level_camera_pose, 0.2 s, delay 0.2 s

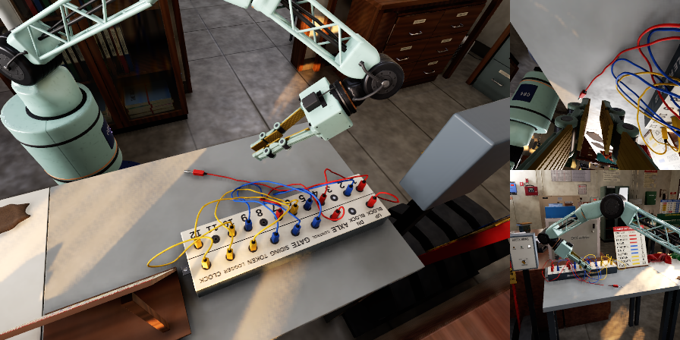R 43 565 516, -75 65 -10, 19 7 -98, 19. Base. Camera 700, 4 79 62, 100 -5 0
R511641379425565490519507402019 B500500500

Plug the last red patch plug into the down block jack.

R493652378415552507493502400019
